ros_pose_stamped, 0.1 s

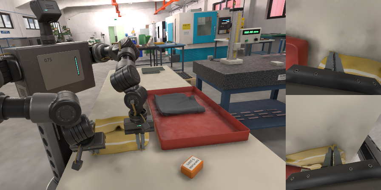R 475 -123 19, -38 43 -82, -74 -67 -1, 5. L 609 -2 16, 1 0 -100, -73 -68 0, 4. Base. Camera 981 -428 444, -59 73 -35, 79 60 -7
right_pose: {position: {x: 0.4755, y: -0.1235, z: 0.0191}, orientation: {x: -0.873, y: 0.384, z: 0.275, w: 0.124}}
right_gripper: {position: 0.0050}
left_pose: {position: {x: 0.6093, y: -0.0022, z: 0.0164}, orientation: {x: -0.916, y: 0.401, z: -0.003, w: 0.001}}
left_gripper: {position: 0.0041}
base: {forward: 0.0000, left: 0.0000, turn_left: 0.000}

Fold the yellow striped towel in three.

right_pose: {position: {x: 0.4698, y: -0.1161, z: 0.0377}, orientation: {x: -0.877, y: 0.387, z: 0.258, w: 0.120}}
right_gripper: {position: 0.0053}
left_pose: {position: {x: 0.6095, y: -0.0021, z: 0.0339}, orientation: {x: -0.916, y: 0.401, z: -0.016, w: -0.006}}
left_gripper: {position: 0.0045}
